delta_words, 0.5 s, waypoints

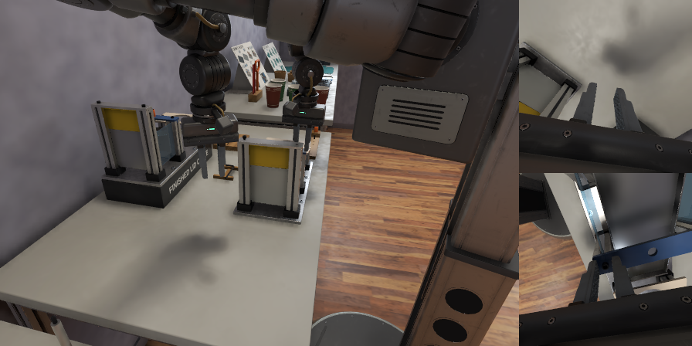R 123 343 806, 0 100 0, -96 0 30, 20. L -101 312 591, 0 100 0, -97 0 -25, 26. Base. Camera 1301, 0 47 88, 100 -1 0

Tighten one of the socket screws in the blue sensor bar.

R near 1 ccw 69 L right 0 B500500500
